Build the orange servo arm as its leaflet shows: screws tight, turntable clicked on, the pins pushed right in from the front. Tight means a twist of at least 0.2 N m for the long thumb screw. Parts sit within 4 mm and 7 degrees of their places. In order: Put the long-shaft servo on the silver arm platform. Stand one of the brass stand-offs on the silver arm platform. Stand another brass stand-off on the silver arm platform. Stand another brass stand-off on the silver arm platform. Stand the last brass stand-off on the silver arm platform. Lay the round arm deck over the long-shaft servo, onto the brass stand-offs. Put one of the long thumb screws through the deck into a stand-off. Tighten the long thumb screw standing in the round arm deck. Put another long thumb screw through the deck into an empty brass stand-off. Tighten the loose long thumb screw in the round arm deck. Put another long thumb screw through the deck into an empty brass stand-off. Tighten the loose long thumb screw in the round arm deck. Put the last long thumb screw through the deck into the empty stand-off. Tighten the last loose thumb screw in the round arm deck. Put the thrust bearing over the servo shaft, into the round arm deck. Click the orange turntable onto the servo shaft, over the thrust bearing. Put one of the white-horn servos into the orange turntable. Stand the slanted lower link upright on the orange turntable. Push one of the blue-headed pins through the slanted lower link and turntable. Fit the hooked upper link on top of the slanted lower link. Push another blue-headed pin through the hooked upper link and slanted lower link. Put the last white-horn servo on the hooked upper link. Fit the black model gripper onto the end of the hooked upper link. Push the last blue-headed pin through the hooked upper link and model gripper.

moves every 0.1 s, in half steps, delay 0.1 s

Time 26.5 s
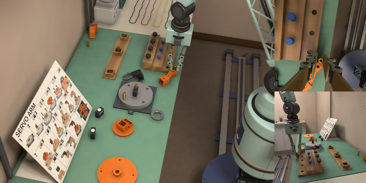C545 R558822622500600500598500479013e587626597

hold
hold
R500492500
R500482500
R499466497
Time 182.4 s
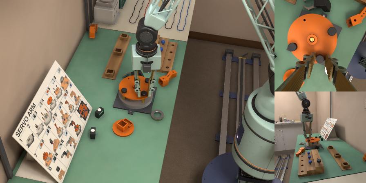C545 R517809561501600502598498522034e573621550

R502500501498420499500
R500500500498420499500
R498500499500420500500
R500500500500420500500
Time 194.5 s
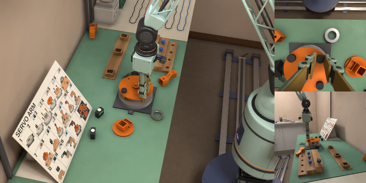C545 R517809561501600501468502405024e573621551

hold
R499502502500536500500
R500502500502570501500
R500502500502582501500
R500502500502582501500
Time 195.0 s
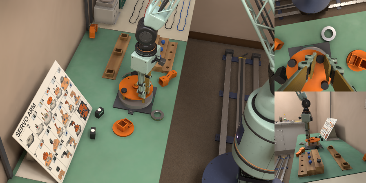C545 R518809561501600502439502421024e573621551

R500502500502582501500
R500502500502582501500
R500502500502580501500
R500502500502580501500
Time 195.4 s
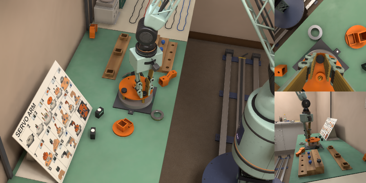C545 R517809561501600502404502472024e573622550

R502502501502582501500
R502502501501580503500
R502500501501580503500
R503500499502580501500
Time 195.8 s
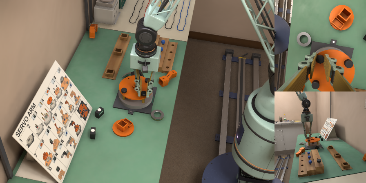C545 R517809561501600501405501532024e573622551

R503500499502580501500
R503502499501580503500
R503502499501580503500
R503502499502582501500
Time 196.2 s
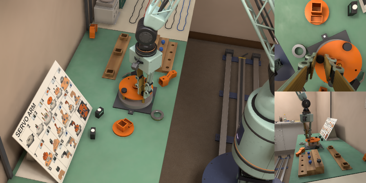C545 R517809561501600501441499581024e573621551

R503502499503580499500
R503502499502580501500
R504500498502580501500
R504500498502580501500
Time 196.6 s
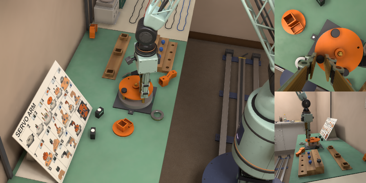C545 R517809561501600501499499600024e573621551

R504500498501580498500
R503500499500582500500
R503500499502582501500
R504500498502580501500
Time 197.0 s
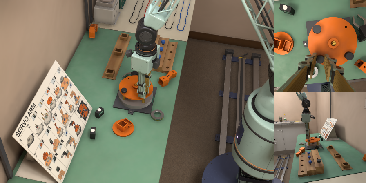C545 R517809561501600501557499582024e573621551

R504500498500578500500
R503500499500580500500
R503500499500582500500
R504502498500580500500
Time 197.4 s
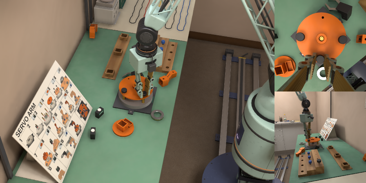C545 R517809561501600502594499534024e573622550

R504502498500580500500
R502502497500580500500
R501502498501580503500
R501500498501580503500
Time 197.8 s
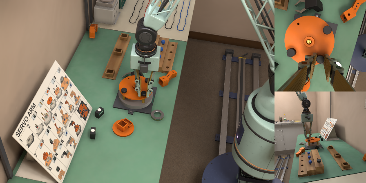C545 R517810561502600502596499474024e572622550

R501500498501580503500
R501500498502580501500
R501500498501580503500
R501500498501580503500
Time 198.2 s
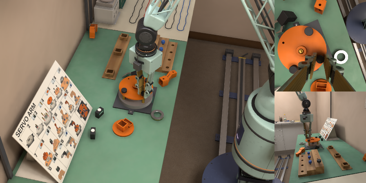C545 R517810561502600502564500423024e572622550

R501500498501580503515
R501500498502568501509
R500500500502548501500
R498500499502526501500
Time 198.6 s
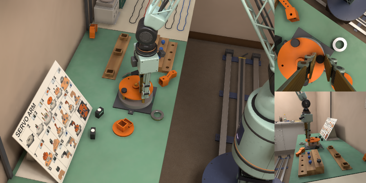C545 R518810561501600501514501401039e573622551

hold
R500498500
hold
hold
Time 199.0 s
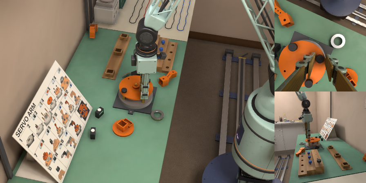C545 R517809561501600502507502400034e573621550

hold
R500502500499466497500
R500502500499432497500
R500500500498420499500
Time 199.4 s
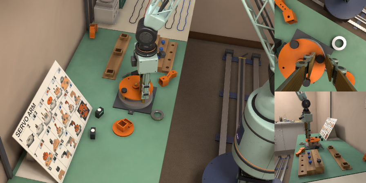C545 R517810561502600502532501405033e572622550

R502498501498420499500
R500500500498420499500
R501502498498420499500
R501500498500420500500
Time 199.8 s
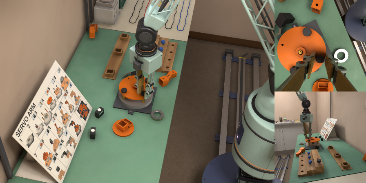C545 R517810561501600501581500441034e572622551

R500500500500420500500
R500500500499420497500
R501500503499420497500
R500498500498420499500
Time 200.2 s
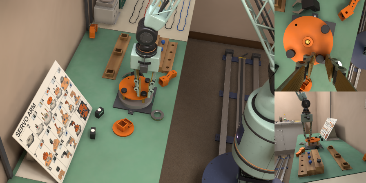C545 R517810561501600502600499498034e572622550

R500498500498420499500
R499500502498420499500
R500502500498420499500
R500500500498420499500
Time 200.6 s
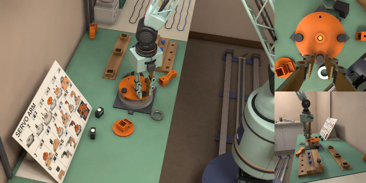C545 R517809561501600501582498557033e573622551

R500500500501420498500
R500500500501420498500
R501500498498420499500
R502500501498420499500
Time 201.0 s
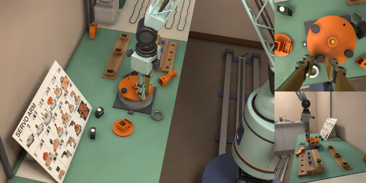C545 R517809561501600502534498594034e573622550

R502498501498420499500
R498498499498420499500
R498500499500420500500
R500502500501420498500
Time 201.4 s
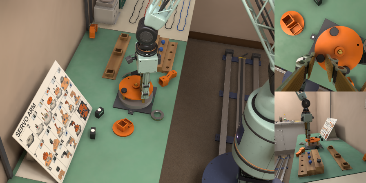C545 R517809561501600501474499596034e573621550

R500502500499420497500
R500500500498420499500
R502500501498422499500
R502500501498420499500
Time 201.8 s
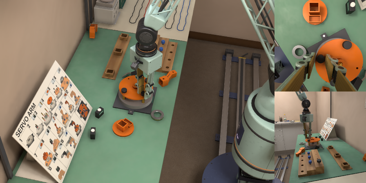C545 R518809561501600501423500564034e573621551

R499502502498420499500
R500500500500420500500
R500500500500420500500
R500500500499420497500
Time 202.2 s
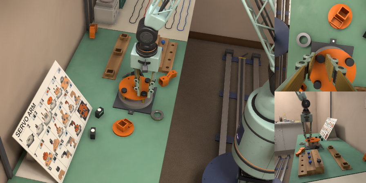C545 R518810561501600502400501507033e573621551

R499500502499420497500
R500500500498420499500
R502500501498420499500
R500500500500422500500
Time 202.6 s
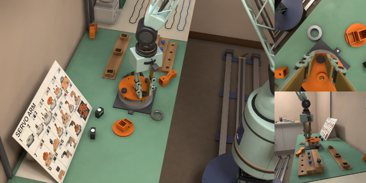C545 R518810561502600501414502448033e572622551

R500500500500420500500
R500500500498420499481
R499500502498434499500
R498500499500454500500
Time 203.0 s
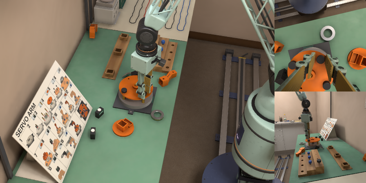C545 R518810561501600501456502410027e573622551

R500500500500474500500
hold
hold
hold
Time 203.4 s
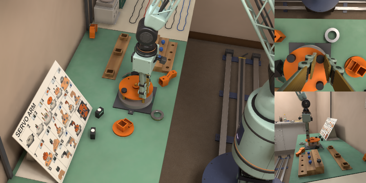C545 R517810561501600501468502405024e572622551

hold
R500500500500534500500
R500500500500570500500
R502500501502582501500
R502500501502580501500
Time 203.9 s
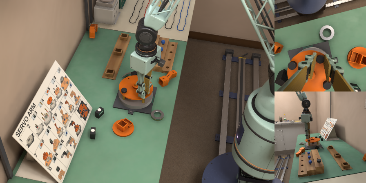C545 R517810561501600501432502426024e572622551

R502500501502580501500
R502500501502582501500
R502500501502582501500
R502500501502580501500
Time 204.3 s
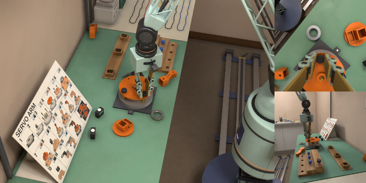C545 R517810561501600502402501479024e572622550

R502500501500580500500
R502500501502580501500
R502500501502580501500
R502500501501582503500
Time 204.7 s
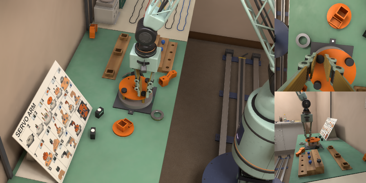C545 R517810561502600502408501539024e572622550

R503498502501582503500
R503498502503582502500
R503498499504580500500
R503498499503580502500
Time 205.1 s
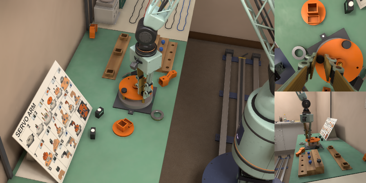C545 R517810561502600502448499585024e572622550

R504498500501580503500
R504498500502582501500
R504498500503582499500
R504498500503580499500
